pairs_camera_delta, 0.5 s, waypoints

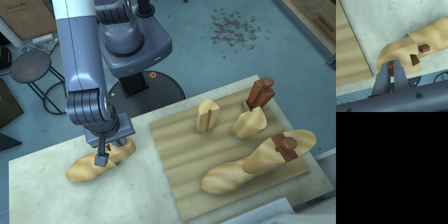R -137 86 607, 6 44 90, -94 33 -9, 9. Base. Camera 708, -7 -44 -90

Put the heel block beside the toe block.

position x=+1 y=+8 z=+17 grip=-9 | base forward=+0 left=+0 turn_left=+0.0
